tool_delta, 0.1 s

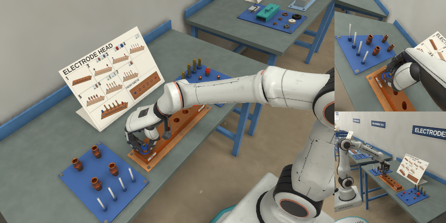R -140 764 536, -1 100 -1, -98 -1 21, 15, tips 21 48 175, 34 85 177, 8 85 177, -14 60 80, -31 60 72. Base. Camera 826, -5 73 68, 100 7 0

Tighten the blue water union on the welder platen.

R501500499500498516485t503530489i497485494m500486493r499502499l501499500 B500500500
